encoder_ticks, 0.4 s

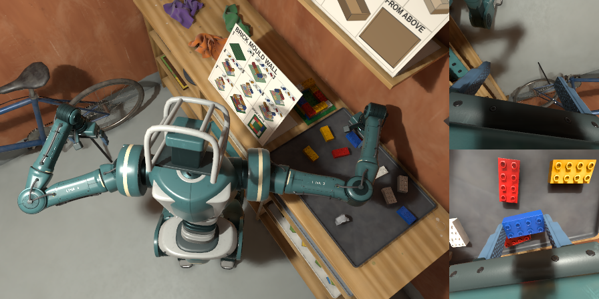R joints 67 106 -64 91 97 -94 42, 278 -621 63, 1 0 -100, 83 56 1, 63. L joints 90 115 -62 135 110 -109 23, 200 424 118, 0 0 -100, 0 100 0, 110. Torso joints 256. Base. Camera -377 -117 1320, 42 2 -91, 4 -100 0
2813,3256,1324,3081,3146,984,2531,63,3069,3360,1342,3583,3303,809,2310,110,256,0,0,2048

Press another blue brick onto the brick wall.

2822,3066,1444,3017,3056,861,2635,55,3069,3360,1342,3583,3303,809,2310,110,256,0,0,2048
